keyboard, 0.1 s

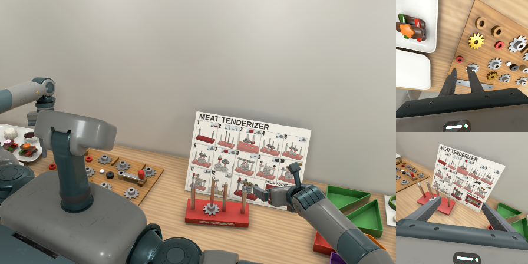R 268 941 1075, -14 55 83, 99 0 17, 128. L -541 1085 1415, 6 94 -34, 99 -1 15, 32. Base. Camera 1169, 1 57 82, 100 -2 0

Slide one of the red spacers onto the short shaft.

L> a1 f7
